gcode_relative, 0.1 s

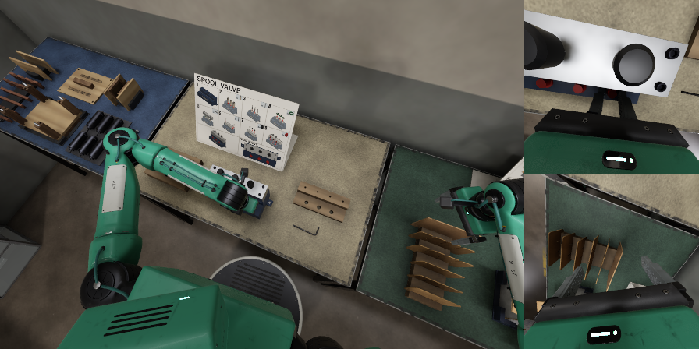R 501 -517 233, 0 0 -100, 92 39 0, 110. L 413 78 66, 15 -2 -99, -10 -99 0, 26. Base. Camera 209 -113 942, 36 18 -92, 31 -95 -7

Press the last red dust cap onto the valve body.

T1 G91 G1 X0.0 Y0.0 Z0.0 A0.0 B0.0 C0.0 S110.0
T2 G91 G1 X0.0 Y-0.1 Z8.0
